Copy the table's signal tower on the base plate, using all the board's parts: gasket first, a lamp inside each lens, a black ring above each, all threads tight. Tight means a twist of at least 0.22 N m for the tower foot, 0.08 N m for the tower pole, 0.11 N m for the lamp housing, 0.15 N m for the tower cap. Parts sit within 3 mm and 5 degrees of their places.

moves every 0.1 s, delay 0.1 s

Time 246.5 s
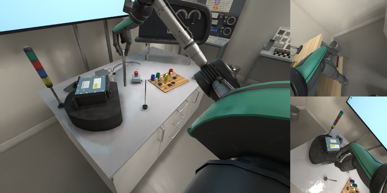C540 R480549384500600499410500544004t515536624i524557625m506554625r490543556l478542551e555550335 L377615260500600499598500478096t515512623i521394624m504394625r487393622l472396602e424598179 E458538

B531551465
Rt499509497 B534556460
B536559458
B537560457
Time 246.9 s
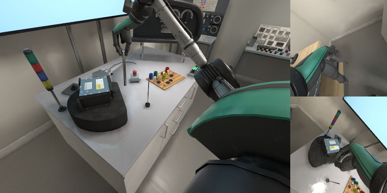C540 R480549384500600500410500544004t514536625i524557625m506555625r490543556l478542551e556550336 L377615260501600499598499478096t515512623i521394624m504394625r487393622l472396602e425598179 E458538

B536560457
B535558459
B532555462
B529549466
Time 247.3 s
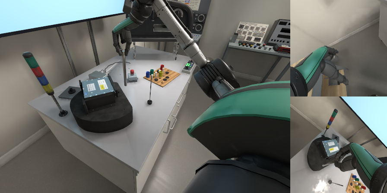C540 R480549384500600500410500544005t514536624i524557625m506555625r490543556l478542551e557550336 L377615260501600499598499478096t515512623i521394624m504394625r487393622l472396602e425598180 E458538

B524541471
B519532477
B513522484
B507512492
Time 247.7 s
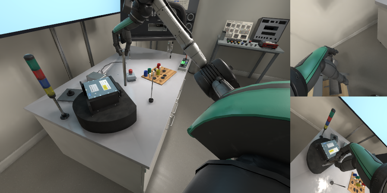C540 R480549384501600500410501544004t514536624i524557625m506555625r490543556l478542551e557550336 L378616260501600499598499478096t515512623i521394624m504394625r487393622l472396602e426598180 E458538

hold
B503502499
B506503499
B510505498
